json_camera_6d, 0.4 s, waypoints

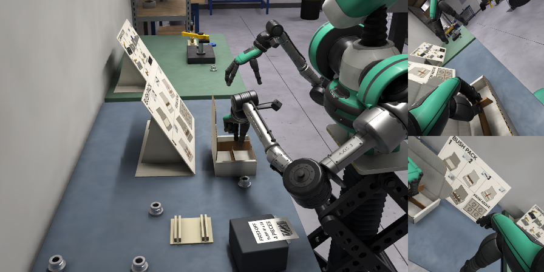R 152 -203 1523, 1 89 46, -100 4 -5, 96, tips 15 -12 123, 21 106 124, 4 106 125, -13 107 122, -28 104 102. L 119 20 1338, 0 88 48, 10 48 -87, 0, tips 15 -40 124, 25 -53 126, 6 -54 125, -10 -42 56, -22 -42 51. Base. Camera 717, -1 -89 -47
{"right": {"position": [0.152, -0.203, 1.523], "rotation": [0.065, 0.464, -0.884, -0.998, 0.037, -0.054], "gripper": 0.096, "thumb": [0.015, -0.012, 0.123], "index": [0.021, 0.106, 0.124], "middle": [0.004, 0.106, 0.125], "ring": [-0.013, 0.107, 0.122], "little": [-0.028, 0.104, 0.102]}, "left": {"position": [0.119, 0.020, 1.338], "rotation": [0.995, -0.044, 0.090, 0.100, 0.475, -0.874], "gripper": 0.000, "thumb": [0.015, -0.040, 0.124], "index": [0.025, -0.053, 0.126], "middle": [0.006, -0.054, 0.125], "ring": [-0.010, -0.042, 0.056], "little": [-0.022, -0.042, 0.051]}, "base": [0.000, 0.000, 0.000]}

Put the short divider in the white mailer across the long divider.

{"right": {"position": [0.152, -0.203, 1.524], "rotation": [0.065, 0.464, -0.884, -0.998, 0.037, -0.054], "gripper": 0.096, "thumb": [0.015, -0.012, 0.123], "index": [0.021, 0.106, 0.124], "middle": [0.004, 0.106, 0.125], "ring": [-0.013, 0.107, 0.122], "little": [-0.028, 0.104, 0.102]}, "left": {"position": [0.119, 0.022, 1.339], "rotation": [0.994, -0.045, 0.103, 0.112, 0.477, -0.871], "gripper": 0.000, "thumb": [0.017, -0.054, 0.119], "index": [0.021, -0.044, 0.123], "middle": [0.006, -0.047, 0.121], "ring": [-0.010, -0.043, 0.056], "little": [-0.021, -0.041, 0.051]}, "base": [0.000, 0.000, 0.000]}
